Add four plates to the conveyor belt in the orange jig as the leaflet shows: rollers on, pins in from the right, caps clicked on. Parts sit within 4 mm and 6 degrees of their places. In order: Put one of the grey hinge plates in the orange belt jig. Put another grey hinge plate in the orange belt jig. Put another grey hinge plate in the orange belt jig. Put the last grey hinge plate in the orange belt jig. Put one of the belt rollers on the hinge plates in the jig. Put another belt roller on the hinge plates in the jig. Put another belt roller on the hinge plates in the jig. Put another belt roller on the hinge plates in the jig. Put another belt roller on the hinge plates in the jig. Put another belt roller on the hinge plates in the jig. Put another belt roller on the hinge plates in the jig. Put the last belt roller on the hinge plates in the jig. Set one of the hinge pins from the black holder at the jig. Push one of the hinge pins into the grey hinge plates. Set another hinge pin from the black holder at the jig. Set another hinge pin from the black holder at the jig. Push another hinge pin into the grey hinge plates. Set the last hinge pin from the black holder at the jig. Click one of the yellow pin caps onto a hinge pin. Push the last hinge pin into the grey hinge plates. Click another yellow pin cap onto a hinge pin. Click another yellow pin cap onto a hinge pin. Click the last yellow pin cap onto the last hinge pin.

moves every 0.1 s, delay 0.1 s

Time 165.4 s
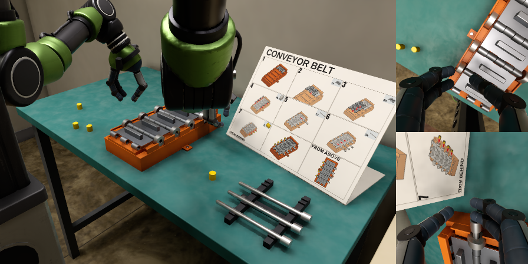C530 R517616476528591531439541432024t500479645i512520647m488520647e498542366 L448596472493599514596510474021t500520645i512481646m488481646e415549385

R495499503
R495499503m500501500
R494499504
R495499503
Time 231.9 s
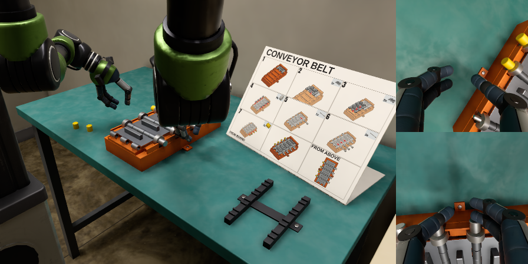C530 R494618456500600500433500426024t500479646i512520646m488520647e496545359 L433612495524592529595483475027t500523646i512479647m488479647e419550400

Rm500500499 L448504479535516527500
R500499499 L461504484529514523500
L475505489521510517500
L486508494513506511500
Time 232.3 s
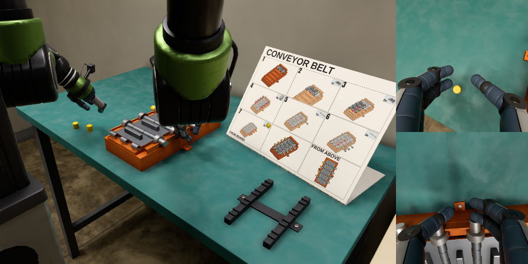C530 R494618456500600500433500426024t500479646i512520646m488520646e496545359 L414613490507578563588524459027t500523646i512479647m488479647e425549383

L493509496507503506500
L497509498
L499507498
L500505498
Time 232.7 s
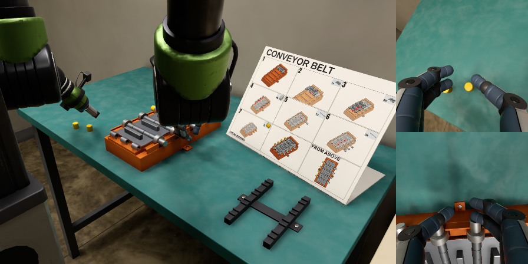C530 R494618456500600500433500426024t500479646i512520646m488520646e496545359 L411616489504570571583537458027t500523646i512479647m488479647e427548380

Rm500500501 L500503499
hold
hold
hold
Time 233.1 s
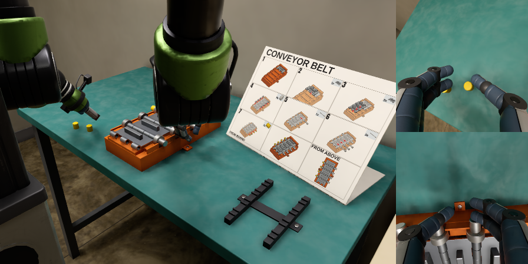C530 R494618456500600500433500426024t500479646i512520646m488520647e496545359 L410617489504570571583538458027t500523646i512479647m488479647e427548380

L500506498
L500512498500500501500
L501519497
Rm500499500 L501523497
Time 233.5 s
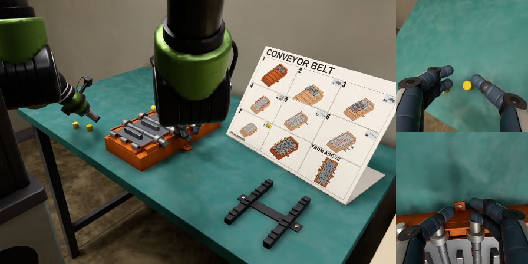C530 R494618456500600500433500426024t500479646i512520646m488520647e496545359 L411620488504570571583538458027t500523646i512479647m488479647e427548381

L500521497
Rm500499499 L500517498
L499512499
Rm500500499 L500509499t500495500i500505500m500505500
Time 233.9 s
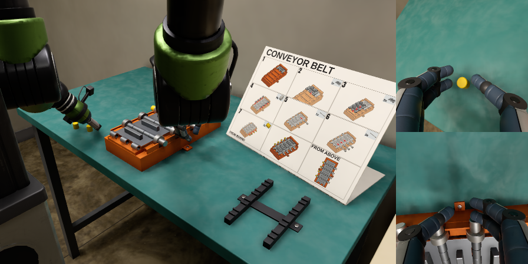C530 R494618456500600500433500426024t500479646i512520646m488520647e496545359 L411627488503570571582538458027t500523646i512479647m488479647e426548382

L500506499t500494500i500506500m500510500
L500504499t500494500i500506500m500505500
Lt500494500i500506500m500506500
Lt500497499i500503499m500502499
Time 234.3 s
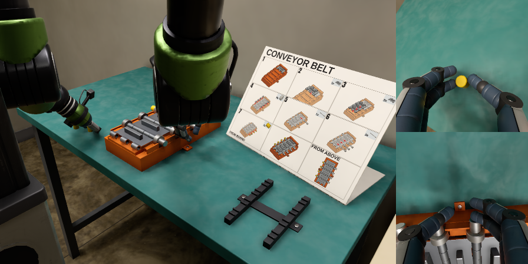C530 R494618456500600500433500426024t500479646i512520646m488520646e496545359 L411629488503570571582538458016t500518646i512483647m488485647e426549383

Lt500492497i500506498m500507498
Lt500488494i500508496m500511495
Rm500500501 Lt500487494i500509496m500512495
Li500507497m500514495
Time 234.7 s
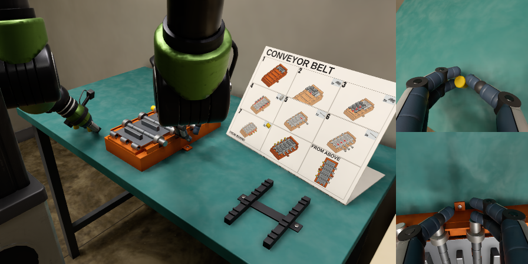C530 R494618456500600500433500426024t500479646i512520646m488520646e496545359 L411629488503570571582538458008t500513644i512491644m488485647e426549383

Lt500490496
Lm500516494
L500495499i500501500
L500486500
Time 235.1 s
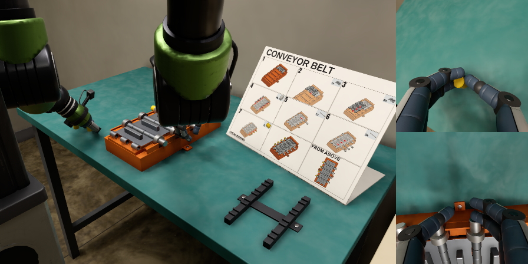C530 R494618456500600500433500426024t500479646i512520646m488520647e496545359 L411629488503570571582538458005t500512644i512495643m488484647e426549383

L502480501497499497500
Rm500499499 L505477502490496493500
L514479504480493486500
L524482507469490478500
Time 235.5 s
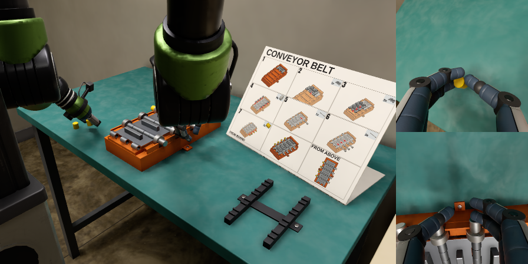C530 R494618456500600500433500426024t500479646i512520646m488520647e496545359 L412623489505574567585532458005t500512644i512495643m488484647e426548383

L534484510461487473500
L540486511455486470500
L544486512453486470500
L546486512452487469500t500491497m500517493
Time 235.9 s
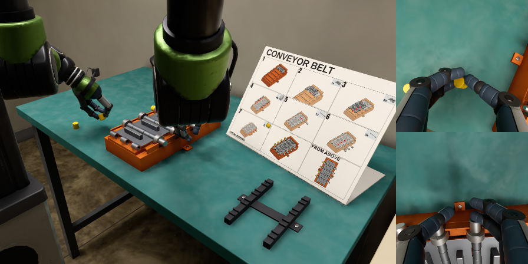C530 R494618456500600500433500426024t500479646i512520646m488520646e496545359 L423619491522592532594489467005t500512644i512495643m488485647e420550396

L546487510452487470500
L545489508452486471500
Rm500500501 L540492504456487474500
Rm500500501 L533496501463489478500
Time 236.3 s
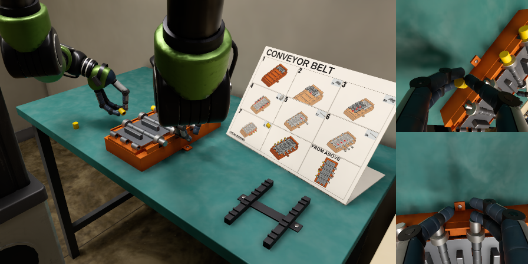C530 R494618456500600500433500426024t500479646i512520646m488520646e496545359 L438616494550586489586449499005t500512644i512496643m488485647e414549419

Rm500499500 L524501497473492484500
Rm500500499 L516505495483494490500
L510507495491496495500
L506508495496498498500
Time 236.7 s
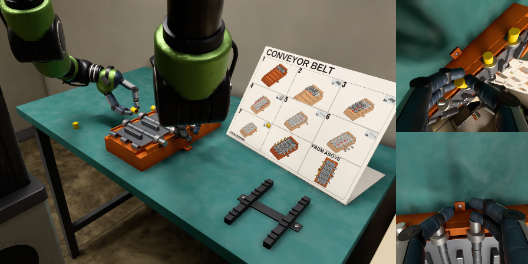C530 R494618456500600500433500426024t500479646i512520646m488520647e496545359 L446616493566569470575439524005t500512644i512496643m488485647e412545432

L504507496
L502505497
hold
hold
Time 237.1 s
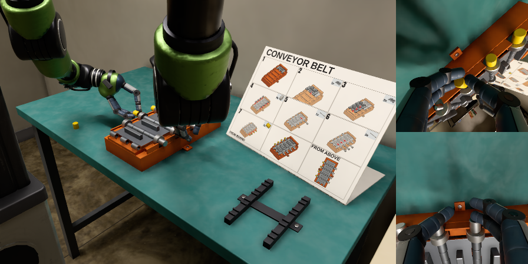C530 R494618456500600500433500426024t500479646i512520646m488520646e496545359 L448619492567568469574438526005t500512644i512496643m488485647e412544434

Rm500500501
hold
Lt500492497m500518492
hold
hold
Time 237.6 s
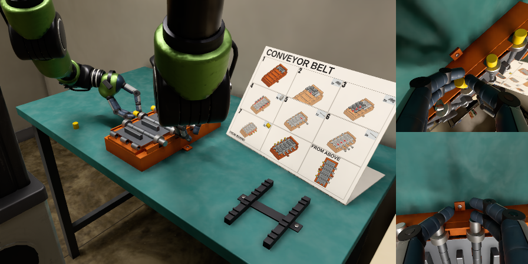C530 R494618456500600500433500426024t500479646i512520646m488520647e496545359 L448619492567568469574438526005t500512644i512496643m488485647e412544434

Lm500516494
L501499498499500499500
hold
Rm500500499 L501499497498501498500
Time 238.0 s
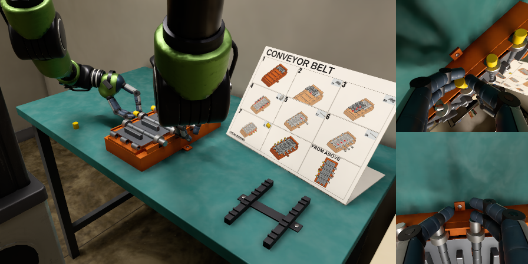C530 R494618456500600500433500426024t500479646i512520646m488520647e496545359 L448619492567567469574438526005t500513645i512496643m488485647e412544434

L501499497
hold
hold
L500499498499500499500
L501498497
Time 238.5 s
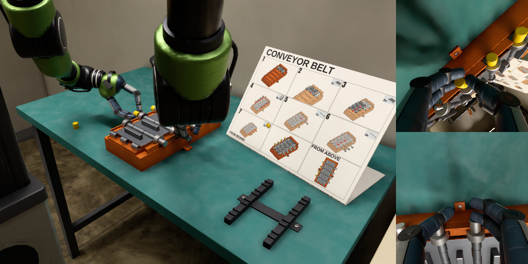C530 R494618456500600500433500426024t500479646i512520646m488520646e496545359 L448619492568566467573438526005t500513645i512496643m488485647e412543436

L503498495
L504498495
Rm500500501 L505499494
L506499494t500492497i500501500m500517493
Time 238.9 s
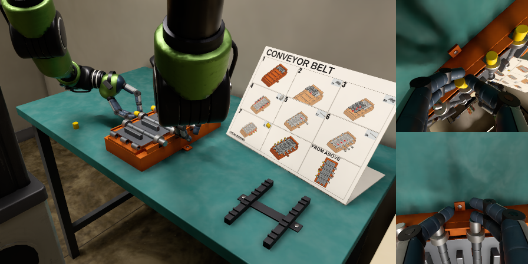C530 R494618456500600500433500426024t500479646i512520646m488520646e496545359 L449619491568565467573437527005t500513645i512496643m488485647e412544435

L506499495
L506499495
L505499495
hold
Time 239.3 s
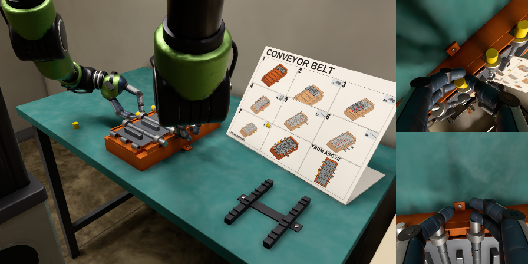C530 R494618456500600500433500426024t500479646i512520646m488520647e496545359 L450619489568565467573437527005t500513645i512496643m488485647e413544433

L503500496
hold
Rm500500499
hold
hold
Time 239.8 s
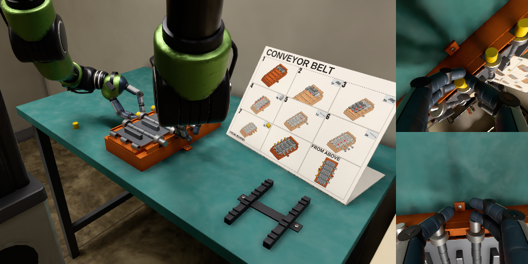C530 R494618456500600500433500426024t500479646i512520646m488520647e496545359 L451619489568565467573437527005t500513645i512496643m488485647e413545432

hold
L501499498t500495499i500498501m500513495
Lt500497499i500496501m500511496
L500499499t500498500i500495502m500509497
L499499500t500499500m500508498
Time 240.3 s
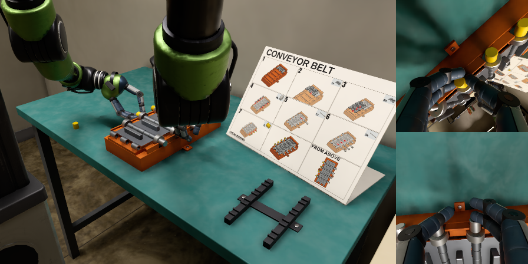C530 R494618456500600500433500426024t500479646i512520646m488520646e496545359 L451619489568565467573437527006t500513645i512495643m488485647e413545432

L498500501i500497501m500507498
Rm500499501 L497500501t500499499i500496501m500506498
Lt500499499i500496501
Lm500505498
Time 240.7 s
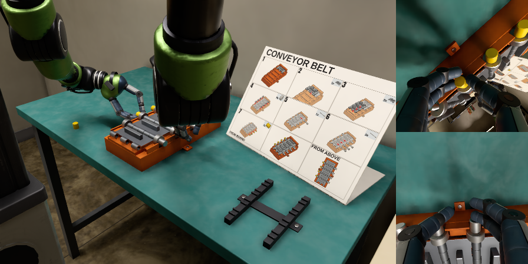C530 R494618456500600500433500426024t500479646i512520646m488520647e496545359 L450619489568565467573437527009t500514645i512490645m488485647e413544433

Rm500499500 Lt500499500
Lm500504499
hold
Rm500499499
R502500497 Lt500499499m500502499
R506499493 L500498500t500500499m500500499
R503499483500499500500 Lt500502500i500498500m500498500
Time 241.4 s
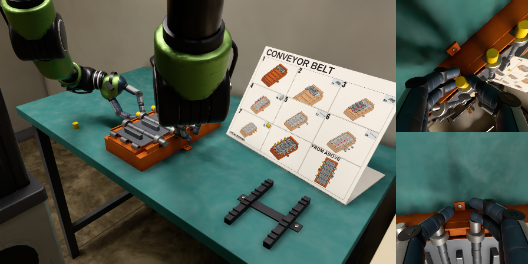C530 R494618456500600500433500426024t500479646i512520646m488520647e496545359 L450619489568565467573437527011t500515646i512488646m488485647e412544434

R495499470 Lt500503500i500497500m500497500
R484499464m500501500 L499494499t500505501i500495500m500497500
R476500466 L499486499t500506500i500494500m500495499
R475500476 L495481500504500504500i500494501
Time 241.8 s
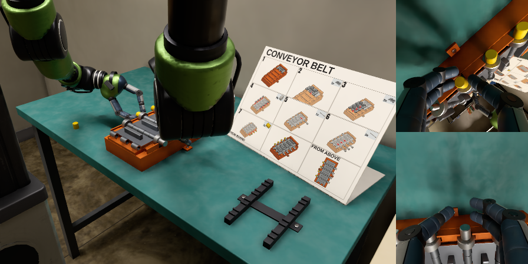C530 R493618449500600500433500426023t500479646i512520646m488519646e497547351 L450618490568565467573437527017t500518646i512486646m488482647e412544433

R478500487 L489479500510501509500m500497500
R483500496 L476483501519501518500i500497501m500499500
R488500501 L461488500528501527500
R492499503 L448494500534500535500m500501500
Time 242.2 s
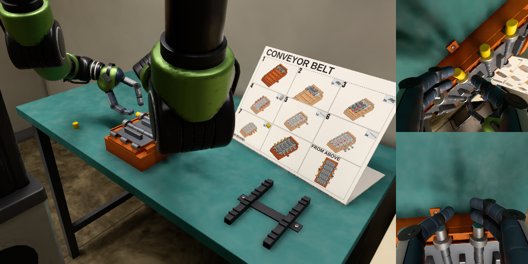C530 R485618443500600500433500425024t500479646i512520646m488520646e496548347 L446613491562574473578442521026t500522645i512480646m488478647e414547425

R495499502 L439498500538500539500
R496499501 L435500500539500540500i500499500
L432502500539500541500
L433503499538501542500
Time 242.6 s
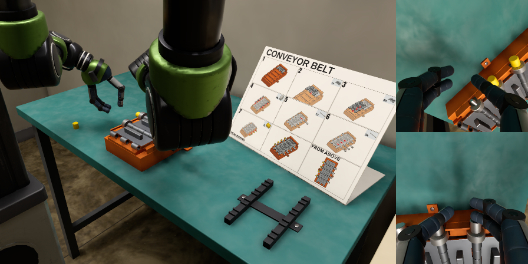C530 R483618444500600500433500425024t500479646i512520646m488520646e495548349 L428613492527596508596473503026t500523645i512479647m488479647e418550404

L437502499537501542500
L446502498533501539500m500499500
L459501497528501532500
Rm500500501 L472503497521501524500
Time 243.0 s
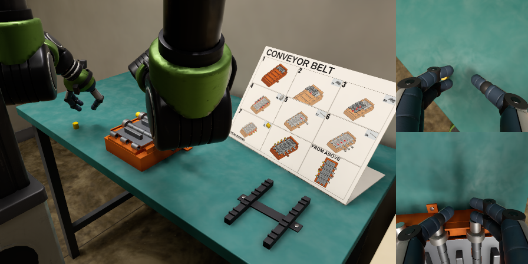C530 R483618444500600500433500425024t500479646i512520646m488520646e495548349 L406614493485587547599516500027t500523645i512479647m488479647e423549386

L484506498514501516500
L492510499
Rm500501500 L496510499
L498509499501500502500
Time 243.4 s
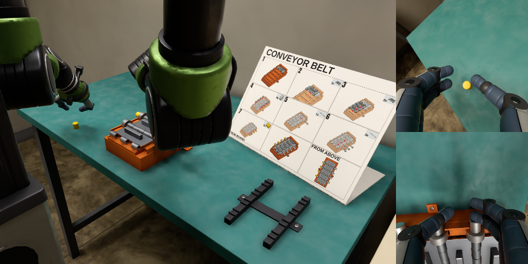C530 R483618444500600500433500425024t500479646i512520646m488520647e495548349 L399615493469571563593537504027t500523645i512479647m488478647e426547378

L498506499
hold
hold
hold
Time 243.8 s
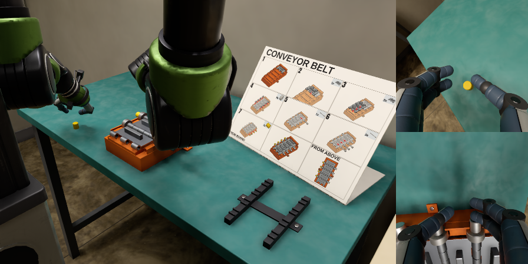C530 R483618444500600500433500425024t500479646i512520646m488520647e495548349 L398617493467570563592538505027t500523645i512479647m488478647e426548378

hold
L500500499
hold
L500501499
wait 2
Rm500501500
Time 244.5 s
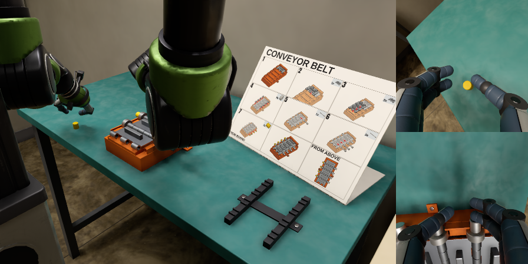C530 R483618444500600500433500425024t500479646i512520646m488520647e495548349 L398618493467570563592538505027t500523645i512479647m488478647e426548379

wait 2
L499506499
L498512499
L498519499
L498522499
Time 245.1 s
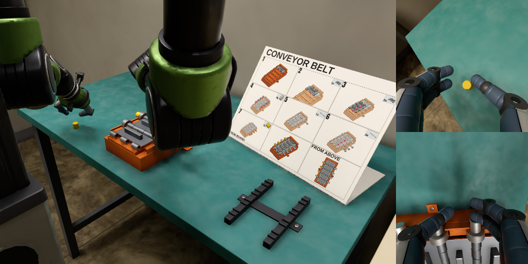C530 R483618444500600500433500425024t500479646i512520646m488520646e495548349 L398619493467570563592538505027t500523645i512479647m488478647e425548379

L498520499
L499517499
L500512499
L500509499t500496500i500504500m500504500
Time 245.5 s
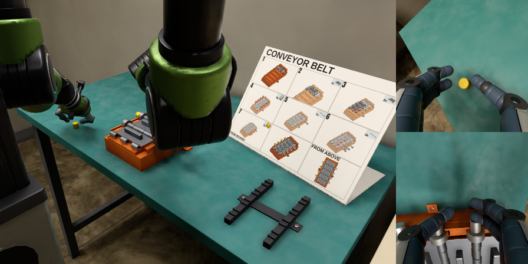C530 R483618444500600500433500425024t500479646i512520646m488520646e495548349 L397626493467570563592539505027t500523645i512479647m488478647e425548382

L500505499t500489500i500510500m500511500
Rm500501501 L500503499t500496499i500503499m500503499
Lt500498500i500502500m500502500
Lt500499500i500501500m500502500
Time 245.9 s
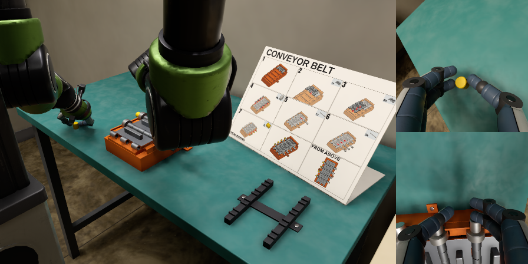C530 R483618444500600500433500425024t500479646i512520646m488520647e495548349 L398629493467570563592538505014t500516645i512485647m488484647e425548382

Lt500493498i500506499m500506499
Lt500487496i500510497m500510497
Lt500499500i500501500m500501500
Lt500497499i500501500m500506498
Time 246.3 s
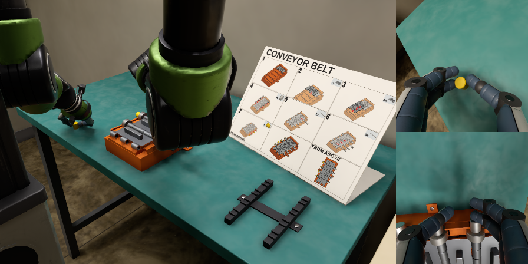C530 R483618444500600500433500425024t500479646i512520646m488520647e495548349 L398629493467570563592538505010t500513645i512489645m488485647e424548383

Rm500501500 Lt500493497i500503499m500511496
Lt500489495i500507497m500513495
hold
Lt500490496m500513495
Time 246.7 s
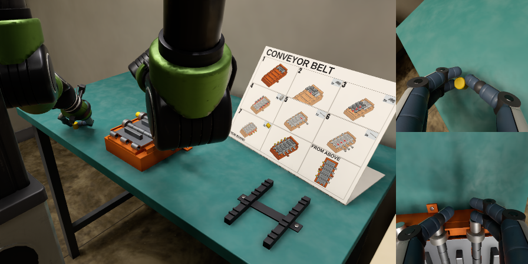C530 R483618444500600500433500425024t500479646i512520646m488520647e495548349 L398629493467570563592538505007t500512644i512492644m488485647e424549383

hold
L499499498m500514495
hold
hold
Rm500501500 L500499499
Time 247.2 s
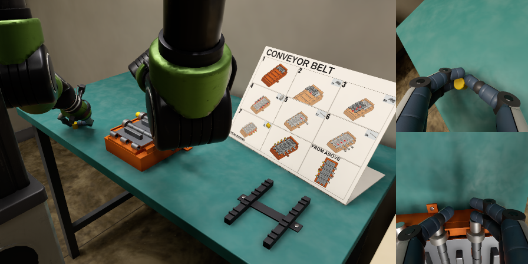C530 R483618444500600500433500425024t500479646i512520646m488520647e495548349 L398629493467570563592538505004t500511644i512496643m488484647e425548382

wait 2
L500491499
L500483499500500499500
L503477498496499494500
L508477497489499487500
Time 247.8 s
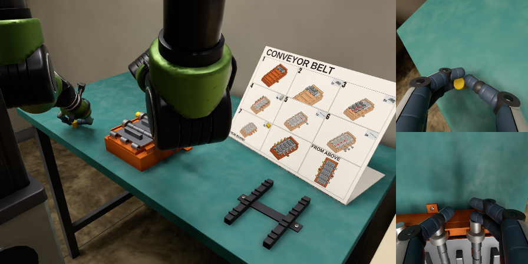C530 R483618444500600500433500425024t500479646i512520646m488520647e495548349 L398627493468570563592538505004t500511644i512496643m488484647e425548382

L519479495480499476500
L530483492472499467500
L540486490466499462500
L546487488462499459500
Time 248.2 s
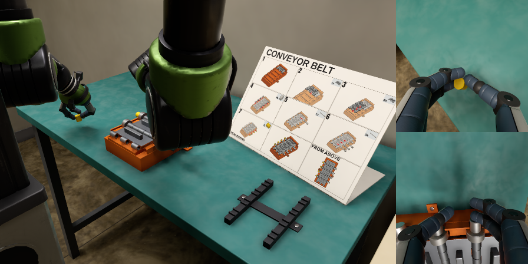C530 R483618444500600500433500425024t500479646i512520646m488520647e495548349 L403621492484586549598518501004t500511644i512496643m488484647e424549386

L549487487461500458500t500492497m500515494
L549487486461500458500
L548488486461501459500
Rm500501500 L545491486463501461500
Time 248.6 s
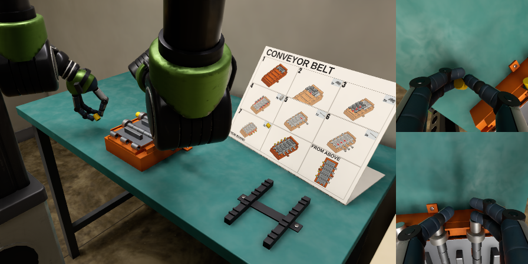C530 R483618444500600500433500425024t500479646i512520646m488520647e495548349 L420618487526596509596473504004t500511644i512496643m488484647e418550402

L537494488468500467500
L528498489474500474500
L518502491483499482500
L511506492490500489500
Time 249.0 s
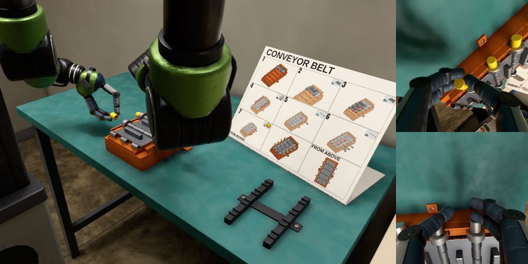C530 R483618444500600500433500425024t500479646i512520646m488520646e495548349 L433616483560576476580444520004t500511644i512496643m488484647e412549418

L507508494
L504507496498500498500
L503505498
L502503499
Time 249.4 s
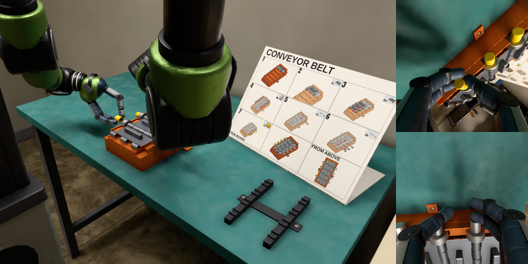C530 R483618444500600500433500425024t500479646i512520646m488520646e495548349 L436618480567568469574438525004t500511644i512496643m488484647e411548422

L501502498
hold
hold
hold
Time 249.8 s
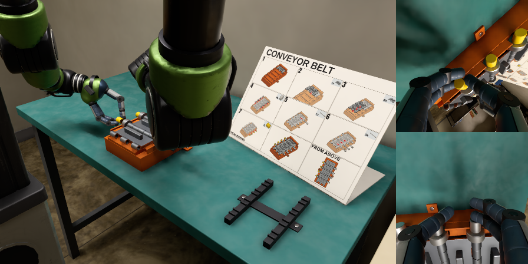C530 R483618444500600500433500425024t500479646i512520646m488520646e495548349 L437619480567568469574438526004t500511644i512496643m488484647e411547423

hold
L500499499500501499500
L501499499500502497500t500492497m500516493
L501499499500503496500
L502499499500503496500
L501499499500503497500
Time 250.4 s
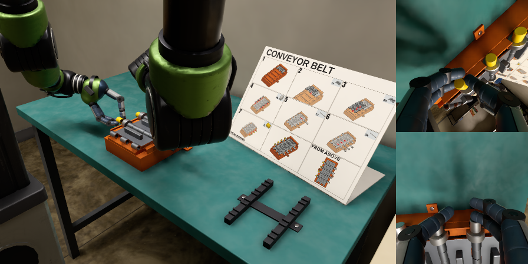C530 R483618444500600500433500425024t500479646i512520646m488520646e495548349 L437619480568566468573437525004t500512644i512496643m488485646e410547425

hold
L501500498500502499500
hold
L502499497500501499500
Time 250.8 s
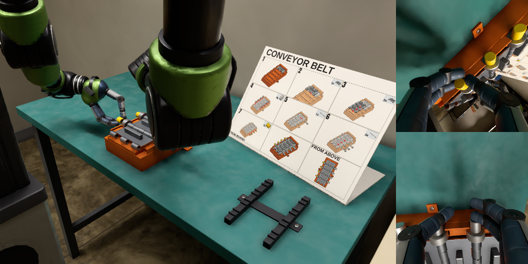C530 R483618444500600500433500425024t500479646i512520646m488520646e495548349 L437619480569564466572435523004t500512644i512496643m488485646e410546427

Rm500501501 L503499496
L505499494
L505499494
L505499494
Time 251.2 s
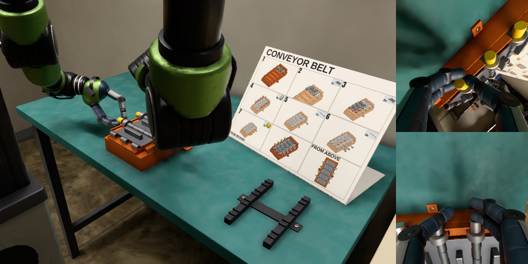C530 R483618444500600500433500425024t500479646i512520646m488520647e495548349 L438619479569564465572434522004t500512644i512496643m488485646e410546427

L505499494
Rm500501500 L506499494
L505499494
L504499496
